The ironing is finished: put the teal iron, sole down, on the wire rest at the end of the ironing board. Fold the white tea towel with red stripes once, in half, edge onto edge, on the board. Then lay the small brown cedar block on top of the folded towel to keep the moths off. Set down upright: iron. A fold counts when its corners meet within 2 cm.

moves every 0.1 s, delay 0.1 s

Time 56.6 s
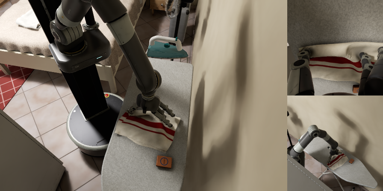C554 R507715377500600500595500470152t500407676i530624657m500591678r470624657e460566410

hold
R500495500500503500500t500504500m500495500
R500490500500506500500t500512500m500488500
R500486501500509500500t500511500m500489500
R499484500500510500500t500510499m500490499
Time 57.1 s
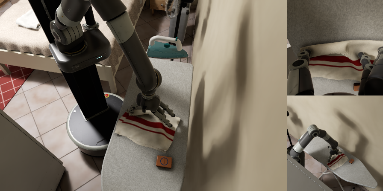C554 R507712377500600500593500464143t500415677i530624657m500581679r470624657e458564413

R499484499500511500500t500508499m500490499e497492512
R499485498500511500500t500507499m500489499
R499487497500511501500t500506500m500488500
R497489495500511501500t500507500m500487500
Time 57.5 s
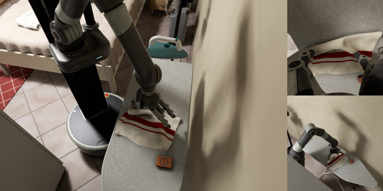C554 R506705376500600500586499449119t500425676i530624657m500568678r470624657e457560417

R496491492500513500500t500508500m500487500
R494492489500516500500t500508500m500488500
R493493486500517500500t500509500m500489500
R493495485500517500500t500509500m500495500
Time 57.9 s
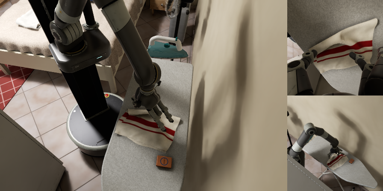C554 R504701372500600500573500431096t500433676i530624657m500553678r470624657e455559418

R492496484500517500500t500510500m500495500
R492496485500517500500t500510500
R492496485500517500500t500510500m500498500
R493497485500517500500t500498500m500499500
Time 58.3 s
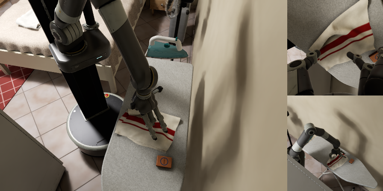C554 R501699365500600500552500414080t500444676i530624657m500547678r470624657e455559417

R494498484500517500500t500501500i500499502m500494500r500498501
R494499483500516500500t500503500i500501500m500499500r500501500
R493499484500517500500m500501500
R493499484500517500500t500504500
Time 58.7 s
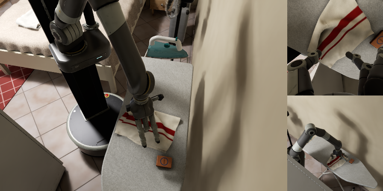C554 R498698358500600500527500404074t500447676i530625656m500544678r470624658e456561415

R494499484500517500500t500501500i500499501m500499500
R494500484500517500500t500503499i500497502m500494499r500497503
R495500484499516500500t500501500i500499500m500499500r500500501
R494500485499515500500t500502500i500501499m500503501
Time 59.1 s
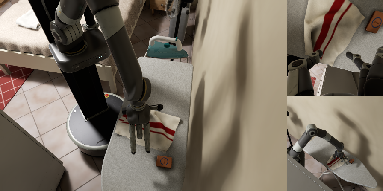C554 R495698351500600500501500400069t500450676i530623658m500543677r470624658e458563413

R496499489500511500500m500504501r500501499
R497499492500507500500
R499500497500504500500
hold
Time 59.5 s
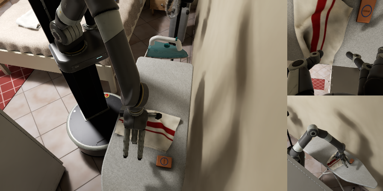C554 R493698346500600500485500401072t500451676i530625657m500546678r470623659e458564412

R500500500r500503497
hold
R500500499500499500500t500496500m500505500
R502500498500497500500t500490500m500510500
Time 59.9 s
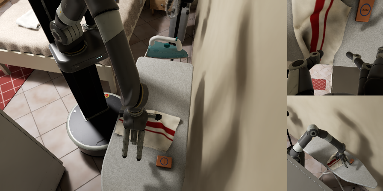C554 R493698346500600500485500401072t500451676i530625657m500546678r470622659e458564412

R504501496500494500500t500491500
R508501493500489500500
R510501491500485500500
R511502490500484500500
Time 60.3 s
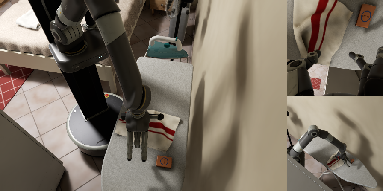C554 R496698344500600500498500400090t500442676i530625657m500555678r470622659e459565410

R511502490500483500500
R512502489500483500500m500501500
R512502489500483500500
R512502489500483499500
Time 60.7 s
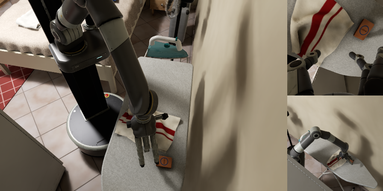C554 R502700339499600500528501404091t500442676i530625657m500556678r470622659e460570404

R512501488499483499500
R512502489499483500500
R512502489500483500500
R512502489500483500500
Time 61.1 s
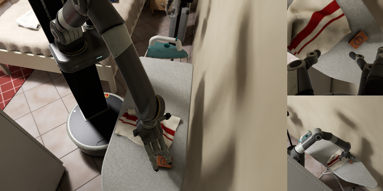C554 R507700334500600500552500415091t500442676i530625657m500556678r470622659e461574400

R511501489500483500500
R511502490500483499500
R512502489500483499500
R512502489500483500500
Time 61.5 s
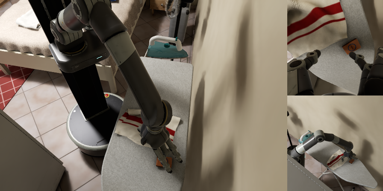C554 R512701329500600500573500432091t500442676i530625657m500556678r470622659e462579395

R512502489500484500500
R512502489500483500500
R512502489499483499500
R512502489499483499500
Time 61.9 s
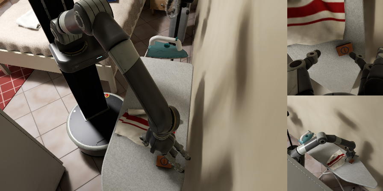C554 R517702324500600500587501451091t500442676i530625657m500556678r470622659e463584391

R512502489500483500500
R512501489500484500500
R510502490500485500500
R508501493500488500500
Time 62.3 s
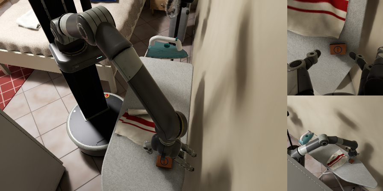C554 R523703319500600500597500478091t500442676i530625657m500556678r470622659e464592386

R505501495500492499500
hold
R501500499
R501499500499500500500
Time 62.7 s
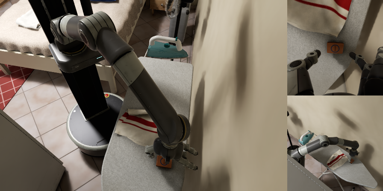C554 R524703318500600500599500485091t500442676i530625657m500556678r470622659e464594385

hold
hold
R500507500r500502498
R500515500t500504500i500498502m500493500r500501499
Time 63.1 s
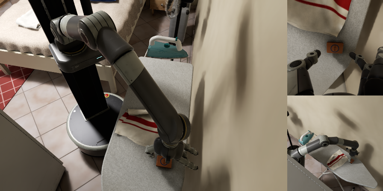C554 R524704318500600500599500485091t500442676i530625657m500556678r470622659e465594385

R500520501t500502500i500499500m500498500r500503498
R500522501t500506500i500498502m500491500r500502498
R500520501t500499500i500501499m500502500r500503497
R500516500t500499500
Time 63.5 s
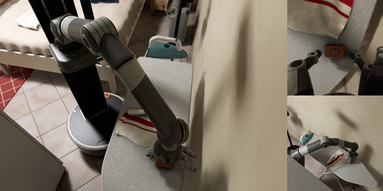C554 R525713318500600500599500485082t500445676i530624657m500550678r470624658e466599384

R500509500r500501499
R499503500i500502498
hold
Rt500504500m500496500
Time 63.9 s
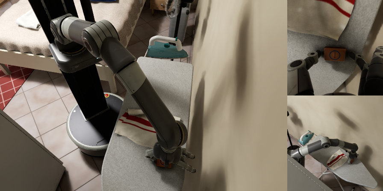C554 R524716318500600500599500485087t500444676i530622659m500554678r470624657e466600383

Rt500512500m500489500
Rm500488500
Rt500502500i500502498m500497500
Rt500509499i500500499m500487498r500496504
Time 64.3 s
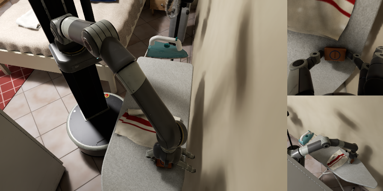C554 R524716318500600500599500485069t500453676i530622660m500545678r470624657e466600383

Rt500516497i500497503m500476495r500493506
Rt500522496i500494505m500469492r500493506
Rt500520496i500493505m500472493r500492506
Ri500493505r500492506
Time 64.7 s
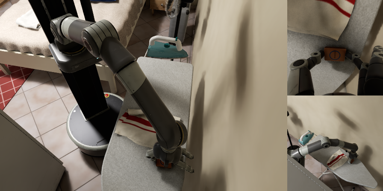C554 R524716318500600500599500485064t500455676i530615665m500542678r470617664e466600383

Rt500517497i500494504m500475494r500492506
Rt500515497i500493505m500477495r500492505
R500498500t500514498i500493505m500479496r500492505
R500490500t500513498i500495503m500480496r500493504
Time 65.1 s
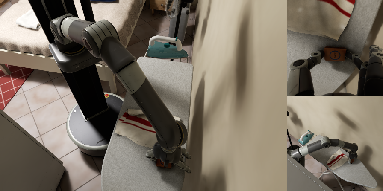C554 R524716318500600500599500485064t500455676i530607671m500542678r470607671e466600383

R500481501500501500500i500501499r500493504
R496473506m500481496
R491471514500502500500r500496502
R483479527500503500500r500497501
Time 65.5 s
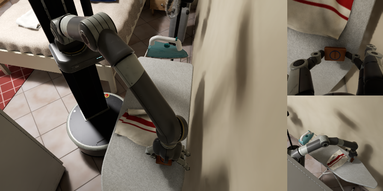C554 R523707320500600499599499484064t500455676i530603674m500543678r470600674e465595385

R475492540501505501500
R472498545501506501500i500505497m500480496r500497501
R472499544501505500500r500497501
R472499544501505500500
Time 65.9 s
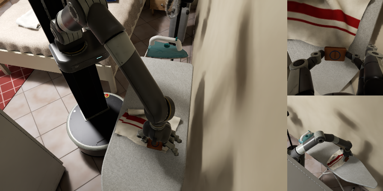C554 R511703339501600499597499475064t500455676i530606672m500543678r470596676e457574397

R473501541501505501500
R480509532500504501500
R487516521500503501500
R493519510
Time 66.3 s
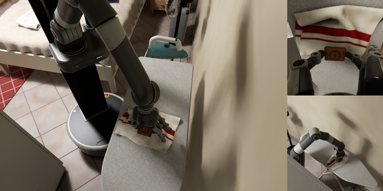C554 R502707354500600499595499469064t500455676i530608671m500543678r470595676e454566403

R497519503
R499511501501500500500
R500503500
hold
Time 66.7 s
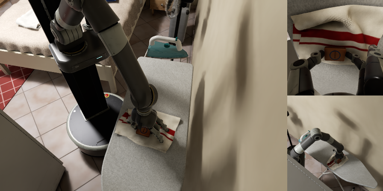C554 R502712355500600500595500469064t500455676i530608671m500543678r470595676e455569401

hold
R495501502
R490502505
R488502506
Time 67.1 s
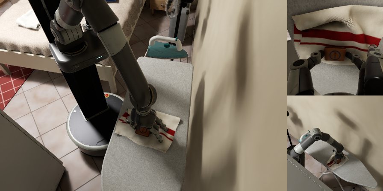C554 R499712356500600500595500469064t500455676i530608671m500543678r470595676e454568402

R490504505
R494505503
R498506501
hold
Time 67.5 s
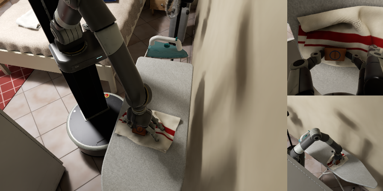C554 R496714357500600500595500469064t500455676i530608671m500543678r470595676e454568401

R500501500
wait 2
Rt500511499i500502499m500483497r500502499
Rt500502500i500505496m500494499r500514493
Rt500493500i500513489m500506500r500522487
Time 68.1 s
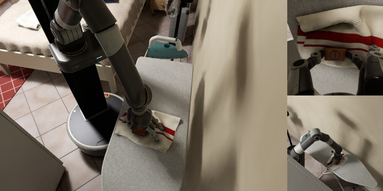C554 R497715357500600500595500469065t500454676i530608670m500543678r470599674e454568401

Rt500490500m500511500r500519488
Rt500490500i500512490m500512500r500516489
Rt500494500m500507500r500511492
Ri500507495m500502500
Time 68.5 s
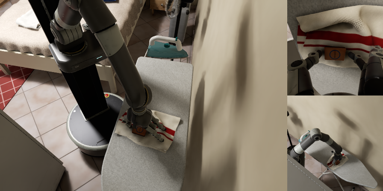C554 R497715357500600500595500469084t500445676i530615665m500553678r470620661e454568401

hold
Ri500505496
R500499500i500505495r500501499
Ri500504496
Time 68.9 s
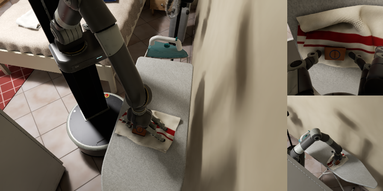C554 R497715357500600500595500469086t500444676i530622660m500554678r470624658e454568401

hold
hold
R500492500t500491500m500508500
R500482500t500483500m500517500
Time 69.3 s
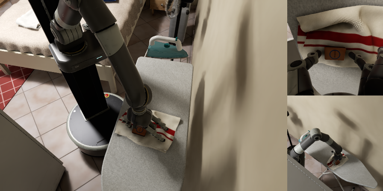C554 R497713357500600500595500469089t500443676i530625657m500556678r470623658e453567402

R500472501m500515500
R501467504e491483518
R504463509
R507460514
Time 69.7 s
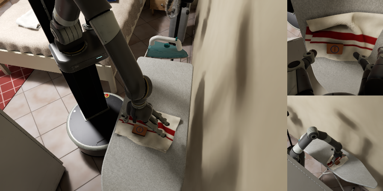C554 R497699359501600500595499469118t500429676i530625657m500570678r470623658e449559410

R509459519
R510460522
R511460524r500502498
R512460524
